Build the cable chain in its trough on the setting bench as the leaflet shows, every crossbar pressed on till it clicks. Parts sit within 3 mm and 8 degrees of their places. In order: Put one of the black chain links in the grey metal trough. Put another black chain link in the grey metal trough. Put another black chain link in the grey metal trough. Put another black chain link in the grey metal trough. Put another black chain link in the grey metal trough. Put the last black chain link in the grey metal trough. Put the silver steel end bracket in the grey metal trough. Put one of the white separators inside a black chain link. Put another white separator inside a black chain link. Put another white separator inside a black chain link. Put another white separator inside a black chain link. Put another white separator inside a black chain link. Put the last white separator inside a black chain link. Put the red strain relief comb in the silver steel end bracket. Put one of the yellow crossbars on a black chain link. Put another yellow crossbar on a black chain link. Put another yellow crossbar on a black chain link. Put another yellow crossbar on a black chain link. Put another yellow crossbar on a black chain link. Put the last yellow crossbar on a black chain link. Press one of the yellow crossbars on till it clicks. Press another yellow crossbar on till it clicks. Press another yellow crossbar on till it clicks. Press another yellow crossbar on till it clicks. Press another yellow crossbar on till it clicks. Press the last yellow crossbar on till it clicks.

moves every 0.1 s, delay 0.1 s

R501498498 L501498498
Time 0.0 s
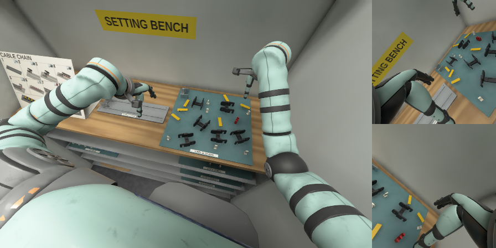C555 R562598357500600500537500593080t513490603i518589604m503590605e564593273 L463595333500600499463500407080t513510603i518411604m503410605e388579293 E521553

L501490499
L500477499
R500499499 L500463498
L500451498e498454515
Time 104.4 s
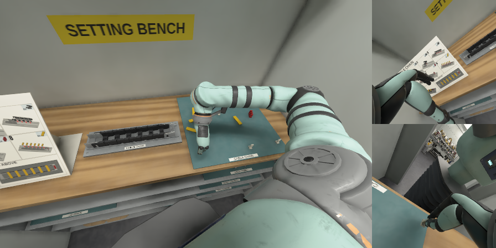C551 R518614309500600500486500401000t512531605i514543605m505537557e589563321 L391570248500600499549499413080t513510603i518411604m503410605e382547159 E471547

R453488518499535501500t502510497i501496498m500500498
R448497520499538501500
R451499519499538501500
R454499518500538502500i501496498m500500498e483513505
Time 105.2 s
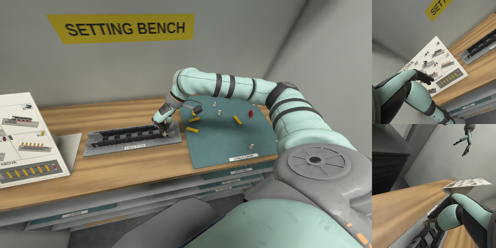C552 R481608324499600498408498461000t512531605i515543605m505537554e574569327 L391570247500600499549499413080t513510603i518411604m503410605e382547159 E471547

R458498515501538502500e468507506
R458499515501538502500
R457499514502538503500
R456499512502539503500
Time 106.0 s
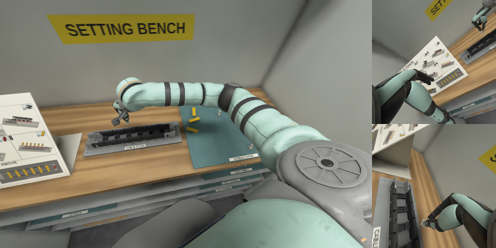C551 R439609336496600503433495574000t512531605i514543605m505538553e526572327 L391570247500600499549499413080t513510603i518411604m503410605e382547158 E471547

R455501472503538501500
R466512471503533501500
R479523476503527501500
R491526486502516501500
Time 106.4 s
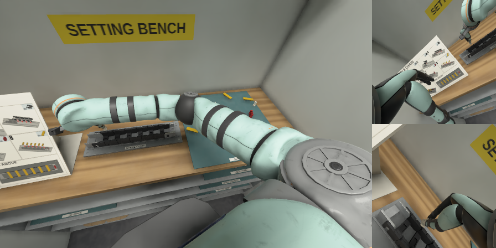C551 R422613327499600507480493598000t512531605i514543605m505538553e500574310 L391570248500600499549499413080t513510603i518411604m503410605e383547159 E471547

R499523496
R502513500501501500500
R502504499
Rt503510497i501497498
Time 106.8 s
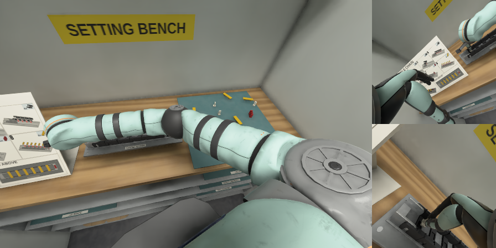C551 R420621325499600508490492599000t512531605i514543605m505538553e498577306 L391570248500600499549499413080t513510603i518411604m503410605e383546159 E471547

hold
hold
R501499502496501501500
R501500503493502502500
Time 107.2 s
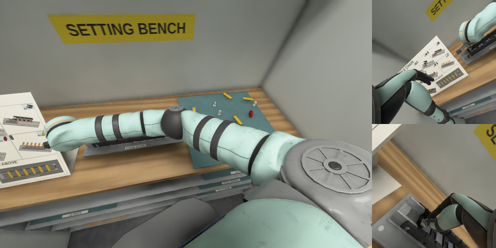C551 R420621325499600507490492599000t513531605i514543605m505538553e498576307 L391570248500600499549499413080t513510603i518411604m503410605e383547159 E471547

R502501502495501502500
R502502500
R501502499499500500500
R501503499
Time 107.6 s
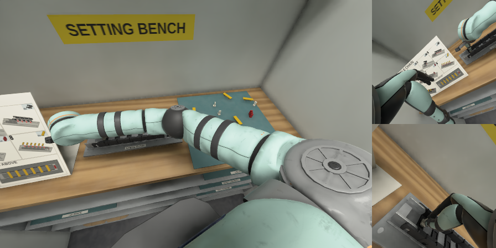C551 R420622325497600501491498600000t513531605i514543605m505538553e499577307 L391570248500600499549499413080t513510603i518411604m503410605e383547159 E471547

R501503500
R502503500
R502502499
R502502500
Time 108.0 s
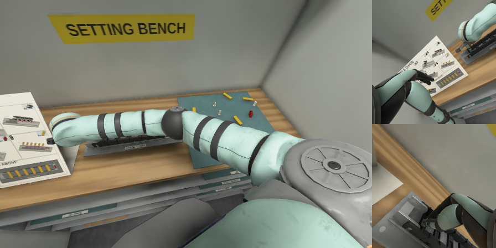C551 R420625325498600501491499600000t513531605i514543605m505538553e499578307 L391570248500600499549499413080t513510603i518411604m503410605e383547159 E471547

R501501500
hold
hold
hold
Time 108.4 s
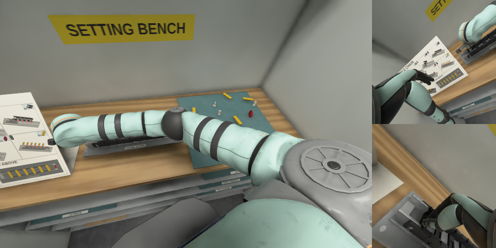C551 R420625325497600501491499600000t513532605i514543605m505538553e498578307 L391570248500600499549499413080t513510603i518411604m503410605e382547159 E471547

R502499500
R501497499
R501495499
R502495501497500503500
R504497502495501506500
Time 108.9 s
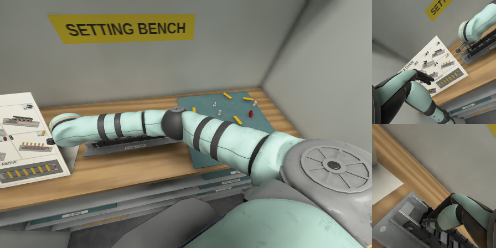C551 R420624325496600499491501600000t513532605i514543606m505538553e500578307 L391570248500600499549499413080t513510603i518411604m503410605e383547159 E471547

R503500501
R502502500499500501500
R501503500
R501502500
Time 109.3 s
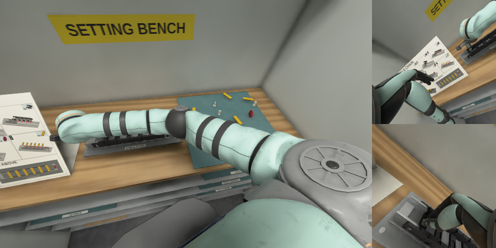C551 R420625326492600496492503600000t513532605i514543606m505538553e501579308 L391570248500600499549499413080t513510603i518411604m503410605e382547159 E471547

R502503500
R502504500
R501498500
R501495500
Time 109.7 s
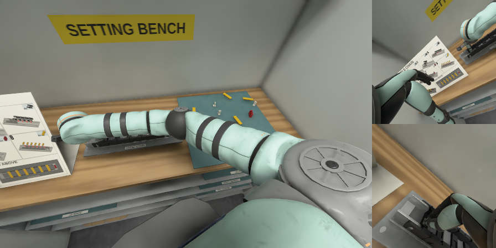C551 R420625326492600496492504600000t514532605i514544606m505538553e501579308 L391570248500600499549499413080t513510603i518411604m503410605e383547159 E471547

hold
hold
hold
hold
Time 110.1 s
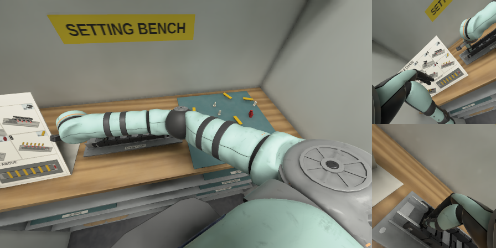C551 R420625326492600496492503600000t514532605i514544606m505538553e501579308 L391570248500600499549499413080t513510603i518411604m503410605e383547159 E471547

hold
R502500500
R503502500
hold
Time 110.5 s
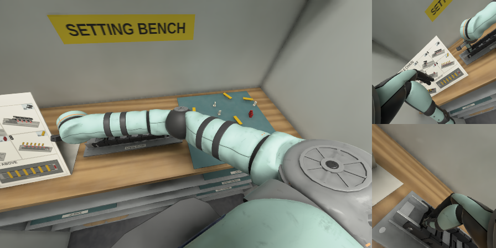C551 R420626326492600496492503600000t514532605i514544606m505538553e501579308 L391570248500600499549499413080t513510603i518411604m503410605e383547159 E471547

hold
hold
Rt500510497i500496498
Rt500505498i500498499
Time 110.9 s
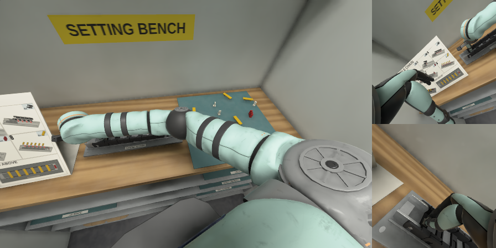C551 R420626326492600496492503600000t514532605i514544606m505538553e501579308 L391570248500600499549499413080t513510603i518411604m503410605e383547159 E471547

R502499500t500499500i500501500
hold
Rt501499500i500503501
R501498499t501499500i500504501
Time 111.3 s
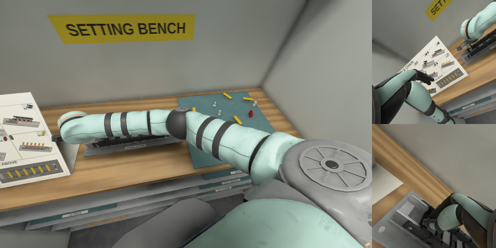C551 R420626326492600496492503600000t514529605i514543605m505538553e501579308 L391570248500600499549499413080t513510603i518411604m503410605e383547159 E471547

Rt500498500i499506501
R501496499t500497499i499505500
R502493500t499499500i499506500m500500502
R502484500t499501500i499505500m500500505
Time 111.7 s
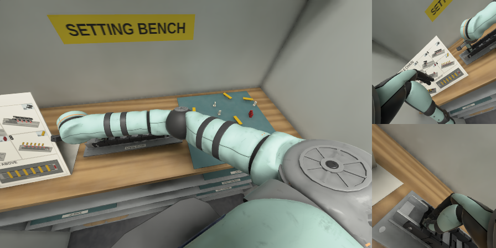C551 R420625326492600496492503600002t514527605i514546606m505538553e501579308 L391570248500600499549499413080t513510603i518411604m503410605e383547159 E471547

R503474501t499502500i499504500m500498506
R512467507i499503499m500499506
R523467516i500503499m500500505
R537479528501499499500i500502499e531497525
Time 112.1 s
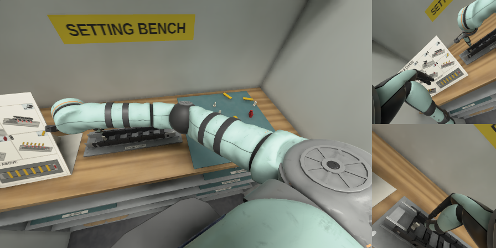C551 R425612330492600496492503600001t513529605i513547606m505536561e506576314 L391570248500600499549499413080t513510603i518411604m503410605e383547159 E471547

R549492537e544502528
R554498541500499498500e549504525
R555500541e550503521
R556499538500499499500
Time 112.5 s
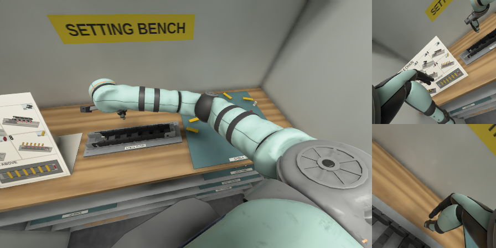C552 R447610347494600497490503599001t513529605i513549605m505537562e527577325 L391570247500600499549499413080t513510603i518411604m503410605e382547158 E471547

R558499535501499498500
R560499531
R562499526500499498500
R564499521
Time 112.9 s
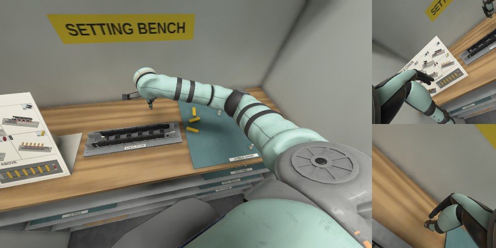C552 R474610361496600498488502599001t513529605i513549605m505537562e552577329 L391570247500600499549499413080t513510603i518411604m503410605e382547158 E471547

R565499517501499498500
R566499512
R567499508
R567499505500499499500
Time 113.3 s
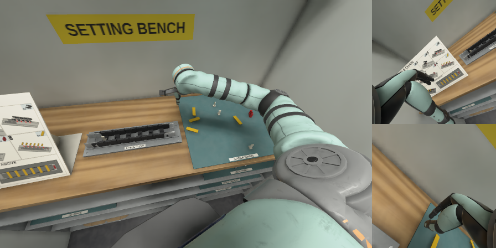C552 R503610366497600499487501599001t513529605i513549605m505537562e579573324 L391570247500600499549499413080t513510603i518411604m503410605e382547158 E471547

R567499503500499498500
R567499503500500498500
R566499503500500499500
R562500502500499499500
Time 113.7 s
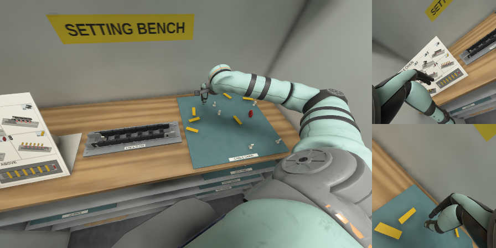C551 R532610368499600500486500599001t513529605i513549605m505537562e603561311 L391570247500600499549499413080t513510603i518411604m503410605e382547159 E471547

R555502502
R535510501500500499500
R515517500
R505513500
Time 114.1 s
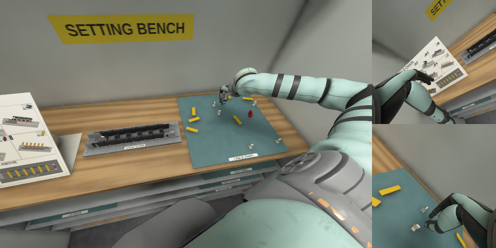C551 R548615369500600500485500599001t513529605i513549605m505537562e610552304 L391570248500600499549499413080t513510603i518411604m503410605e382547159 E471547

hold
hold
hold
hold
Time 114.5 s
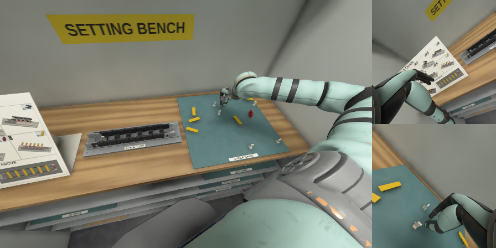C552 R549616369500600500485500599001t513529605i513549605m505537562e611553303 L391570248500600499549499413080t513510603i518411604m503410605e382547159 E471547

hold
R500507499500498500500t500496500i500505500e499503501
R499516499501497500500e499508501
R499517499501498500500e500512500
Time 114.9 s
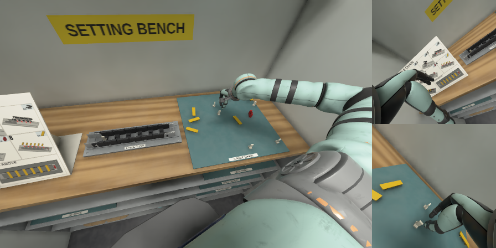C551 R548621369500600500483500599005t513526605i513552605m505537562e610555304 L391570248500600499549499413080t513510603i518411604m503410605e382547159 E471547

R500515498500499500500i499502500
R501511499
R500507499
hold
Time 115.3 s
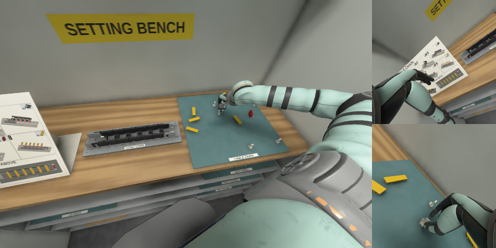C552 R549625369500600500482500598007t513525605i513554605m505537562e610558303 L391570247500600499549499413080t513510603i518411604m503410605e382547159 E471547

hold
R501499499
hold
Rt500504500i500497500
R500498499t500507500i501495500
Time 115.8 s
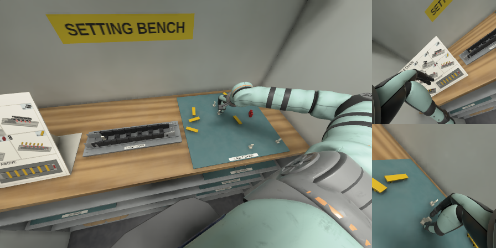C552 R549626369500600500482500598007t513526605i513553605m505537562e610559303 L391570248500600499549499413080t513510603i518411604m503410605e382547159 E471547

Ri501495500
Rt500506500i501495500
Rt500506499i501495500
Rt500505500i500495500
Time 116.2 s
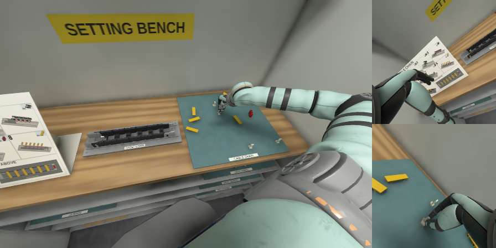C552 R548626369500600500482500598000t513532605i514548606m505537562e610559303 L391570248500600499549499413080t513510603i518411604m503410605e382547159 E471547

Rt500502499i500497499
Rt501506498i501494498m500500499
R500497499t501509496i502492496m500500497
R500486499i501492497
